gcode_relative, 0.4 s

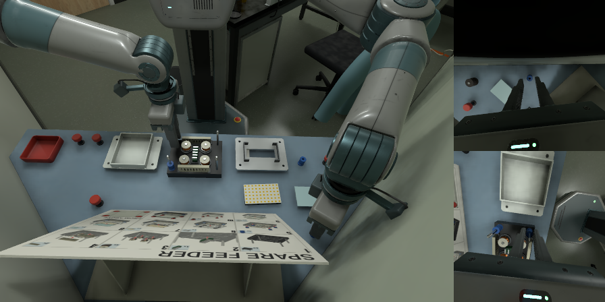R 526 -22 48, 0 0 -100, -100 1 0, 22. L 769 342 60, 10 12 -99, 79 -61 0, 32. Base. Camera 921 121 578, -56 1 -83, -1 100 2

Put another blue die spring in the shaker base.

T1 G91 G1 X0.4 Y0.0 Z3.4 A0.0 B0.0 C0.0 S27.8
T2 G91 G1 X3.2 Y3.2 Z-25.3
